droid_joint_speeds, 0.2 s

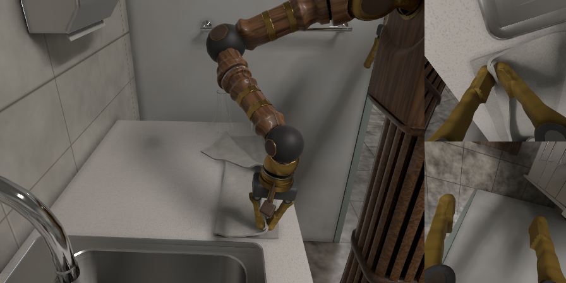R joints 117 2 58 107 110 56 -89, 363 27 257, -1 0 -100, 0 100 0, 100. L joints 27 69 11 116 -51 74 -32, -152 439 36, 8 9 -99, 0 100 9, 4. Torso joints 642. Camera -712 521 538, 88 6 -47, 6 -100 -1

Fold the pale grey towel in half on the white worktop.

[0.00, 0.00, 0.00, 0.00, 0.00, 0.00, 0.00, 0.00, -0.10, -0.06, 0.06, -0.01, -0.01, 0.09, 0.02, 0.76, 0.000]
